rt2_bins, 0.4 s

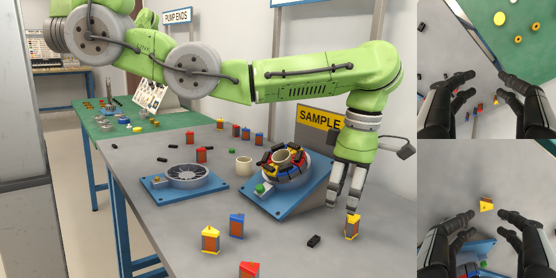R 438 -430 960, -3 6 -100, -88 -48 0, 40, tips 18 -28 146, 18 28 146, -18 28 146, -18 -28 146. L 390 460 1081, 10 -9 -99, 64 77 0, 39, tips 18 28 147, 18 -28 146, -18 -28 146, -18 27 146. Base. Camera -62 -785 1263, 46 83 -31, 88 -48 -1

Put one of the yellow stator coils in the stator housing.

0 128 127 119 128 128 128 175 128 128 128 128 128 128 128 128 128 128 128 128 128 128 128 128 128 128 174 128 128 128 128 128 128 128 128 128 128 128 128 128 128 128
